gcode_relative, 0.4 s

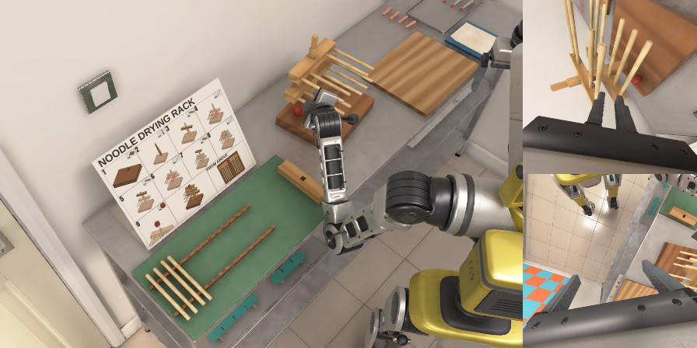R 340 29 445, 0 0 -100, 0 100 0, 110. L 470 448 205, 86 21 -47, -52 31 -80, 19. Base. Camera -570 427 1253, 58 10 -81, 17 -99 0

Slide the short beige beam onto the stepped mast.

T2 G91 G1 X-51.9 Y-3.4 Z-34.2 A9.3 B13.5 C0.3 S52.9
